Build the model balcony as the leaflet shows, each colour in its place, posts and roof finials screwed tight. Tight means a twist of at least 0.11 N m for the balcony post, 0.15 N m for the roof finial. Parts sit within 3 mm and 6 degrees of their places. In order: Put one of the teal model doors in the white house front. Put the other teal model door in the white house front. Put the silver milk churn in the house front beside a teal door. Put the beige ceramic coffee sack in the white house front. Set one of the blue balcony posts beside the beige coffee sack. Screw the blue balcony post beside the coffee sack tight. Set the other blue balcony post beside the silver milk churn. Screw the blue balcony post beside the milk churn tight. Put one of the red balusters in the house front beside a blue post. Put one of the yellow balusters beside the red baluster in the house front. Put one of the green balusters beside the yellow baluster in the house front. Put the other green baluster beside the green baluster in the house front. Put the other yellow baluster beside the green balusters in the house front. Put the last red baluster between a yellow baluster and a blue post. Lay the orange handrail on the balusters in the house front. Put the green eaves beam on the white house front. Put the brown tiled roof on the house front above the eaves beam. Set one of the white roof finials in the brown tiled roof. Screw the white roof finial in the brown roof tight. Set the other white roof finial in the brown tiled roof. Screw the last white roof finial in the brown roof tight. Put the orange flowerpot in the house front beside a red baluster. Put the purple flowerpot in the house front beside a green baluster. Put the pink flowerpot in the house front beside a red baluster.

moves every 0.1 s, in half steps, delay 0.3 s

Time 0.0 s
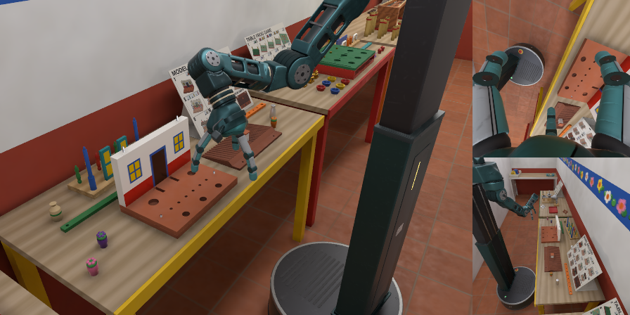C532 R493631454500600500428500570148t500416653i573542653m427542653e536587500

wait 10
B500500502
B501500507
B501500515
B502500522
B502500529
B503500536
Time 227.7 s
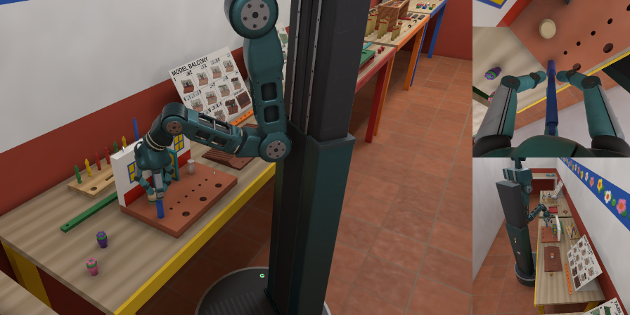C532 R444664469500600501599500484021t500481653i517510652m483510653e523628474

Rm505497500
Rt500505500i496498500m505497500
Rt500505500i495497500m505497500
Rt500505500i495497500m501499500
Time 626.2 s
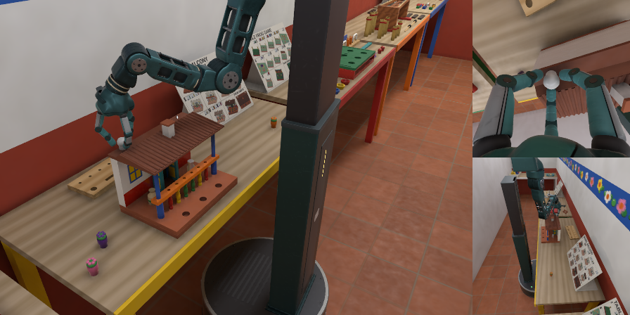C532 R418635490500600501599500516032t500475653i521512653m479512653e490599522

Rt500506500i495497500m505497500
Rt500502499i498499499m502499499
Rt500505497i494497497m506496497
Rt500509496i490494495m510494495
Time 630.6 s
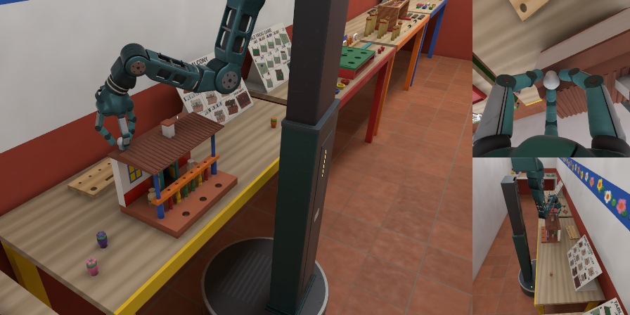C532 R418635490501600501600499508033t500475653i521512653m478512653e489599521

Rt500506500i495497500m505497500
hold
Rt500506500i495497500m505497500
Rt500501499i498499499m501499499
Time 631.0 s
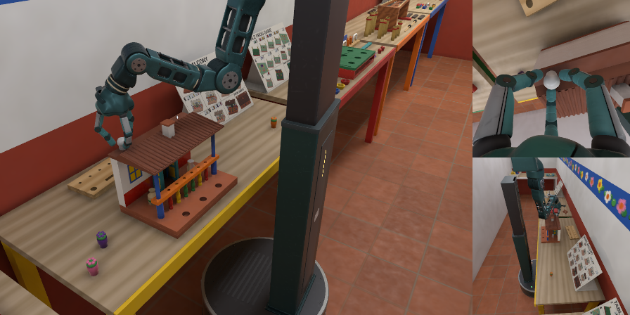C532 R418635490500600501599500516033t500475653i521512653m478512653e490599522

Rt500504498i494497497m505497497
Rt500508496i490494495m510495495
Rt500510496i487493494m512493494
R500500500
R500500500500510500500t500507497i490494495m509495496
R502500500500526500500t500506498i492495496m508496497
R502500500500542500500
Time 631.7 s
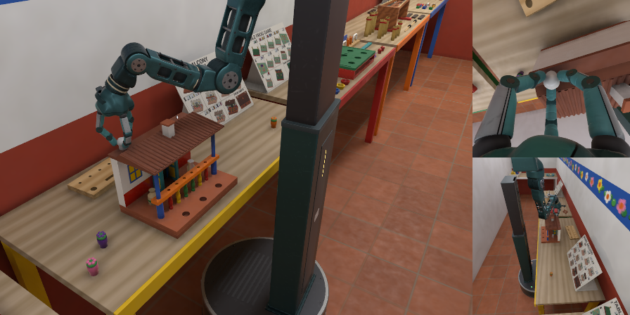C532 R418635490500600501599499516023t500481652i518510653m483510652e490599522

R500500500500556500500
R500500500500566500500t500507497i491495496m508495496
R500500500500568500500t500506497
R500500498502566500500t500507497
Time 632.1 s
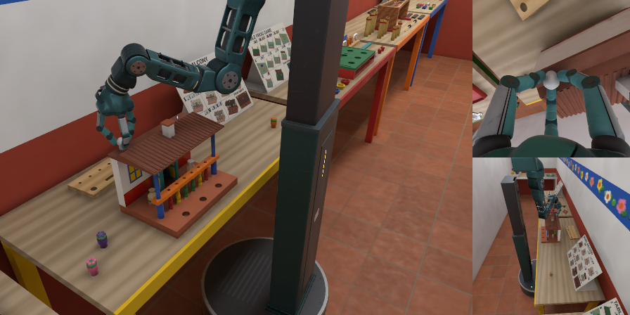C532 R418635490500600500600500503023t500480653i517510653m482510652e489599521

R500500498502566500500t500506497
R500500498500568500500
R500500498500568500500t500507497i490494495m509495496
R500500498500560498500t500508497i489494495m510494496
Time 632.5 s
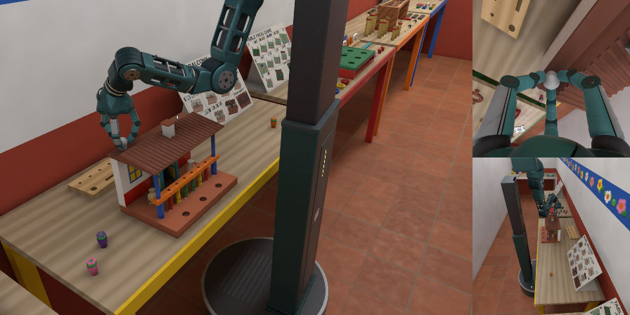C532 R418635490500600500587500450023t500480652i517510653m483510652e485597516

R500500498500550498500t500509496i488493494m511494495
R500500500500534500500t500505498i494497497m505497497
Rt500500499i500500501m499500500
Rt500499500i501501500
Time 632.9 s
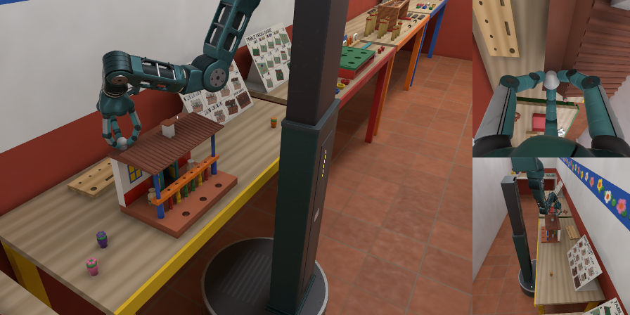C532 R418635490501600500553500415023t500480652i517510652m483510652e479593511

Rt500498500i501501500m499501500
Rt500498500i502501499m498501500
Rt500497500i502501500m497501500
Ri502501500
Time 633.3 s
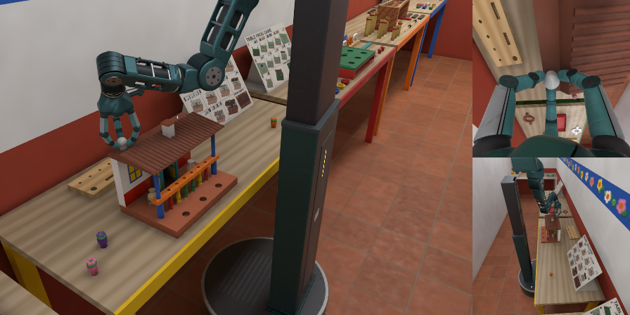C532 R418635490500600500539500408025t500479652i518511653m482510652e477592510

Ri502501500
R502500500500490500500
R502500500500470500500
R500500500500446500500
R498498500500428500500
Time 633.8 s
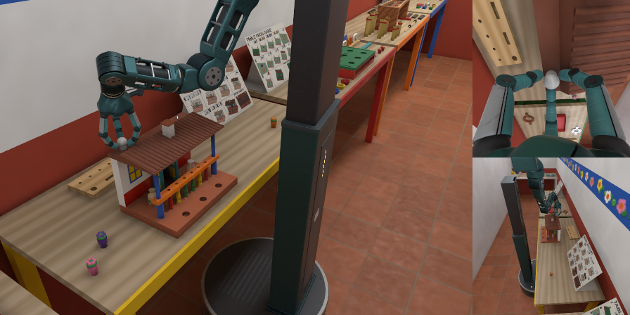C532 R418635490501600500539500408032t500476652i521512653m479512652e477592510

R500500502500420500500
R500500502500418500500
R500500502498418500500
R500500502498418500500
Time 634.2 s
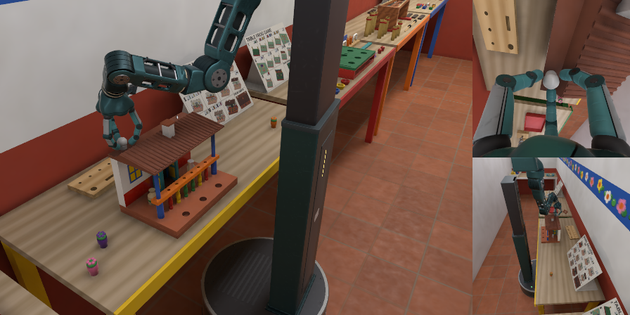C532 R418635489501600500565500424032t500476652i522513653m479512652e482595513

R500500500500424502500
R500500500500438502500
R500500500498458500500
R500500502498482500500
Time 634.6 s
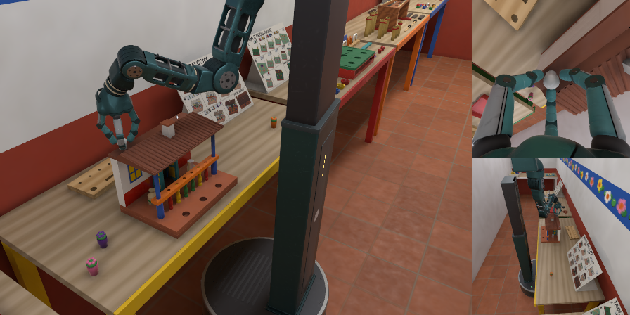C532 R418635490501600501599499483033t500476652i522513653m479512652e488598519

hold
R500500500
Rt500505500i495497500m504497500
hold
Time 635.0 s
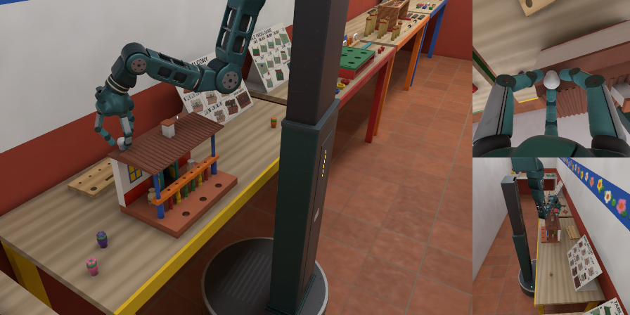C532 R418635490500600500599500516033t500476652i522513653m479512652e490599522

Rt500505500m504497500
Rt500501500i499500500m505497500
R500500500500508500500t500503499i495497498m504498498
R500502500500526500500t500506497i491495496m508495496
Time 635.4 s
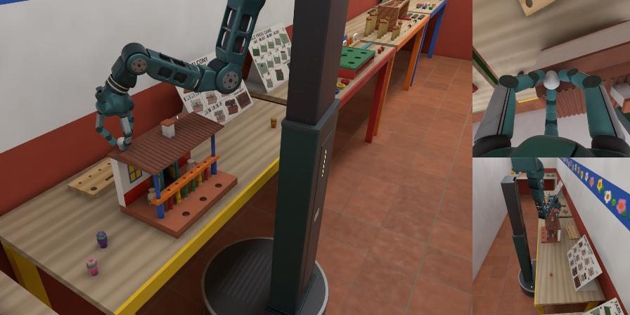C532 R418635490500600500599500516026t500479653i519511653m482511653e490599522

R500502500502544500500t500507497
R500500500502556500500
R500500500500564500500
R500500500500568500500
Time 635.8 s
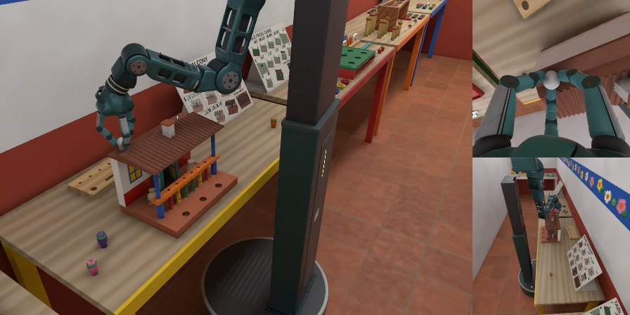C532 R418635490500600500600500507024t500480653i518510653m483510653e489599521

R500500500500568500500
R500500500500566500500i491495495m508495495
R500500500500566500500i492495496m507496496
R500500500500568500500
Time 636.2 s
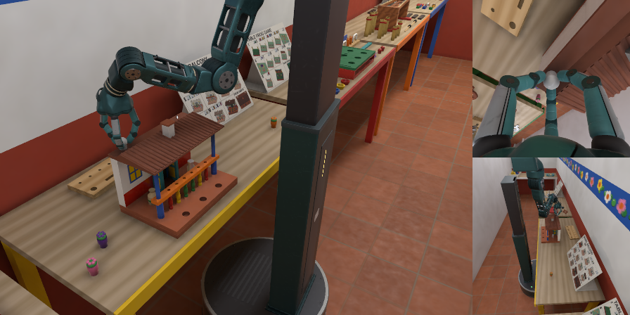C532 R418635490501600500590500455023t500480652i518510653m483510653e486597517

R500500500500562498500i493495497
R500500500500550498500
R500498500502532500500
R500498500502514500500
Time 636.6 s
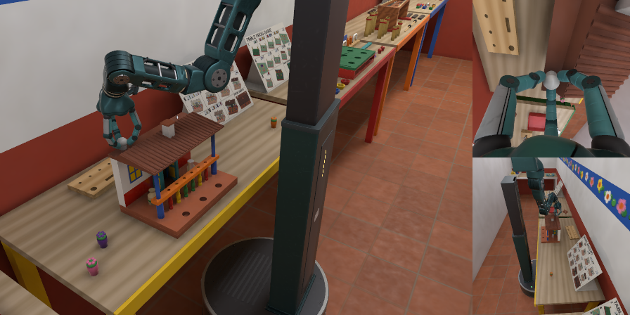C532 R418635490500600500557500418023t500480652i517510652m483510652e481594513

hold
hold
Rt500503499i496498499m504498499
Rt500499500i499500500m501500500
